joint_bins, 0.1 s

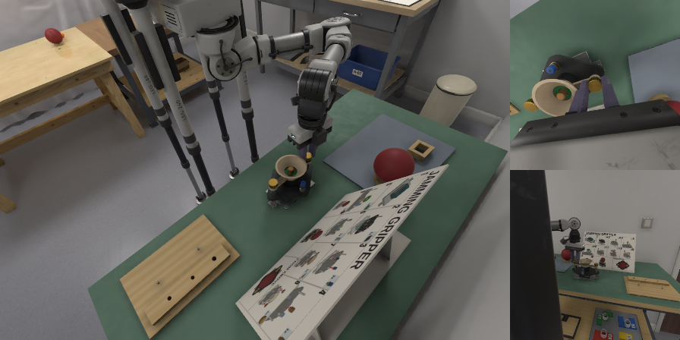R joints -62 92 81 129 83 96 122, 610 -14 100, 0 0 -100, 16 99 0, 24. Torso joints 623. Base. Camera 887 -409 618, -51 38 -77, 67 73 -9

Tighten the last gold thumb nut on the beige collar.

128 126 127 128 129 129 166 90 128 128 128 128
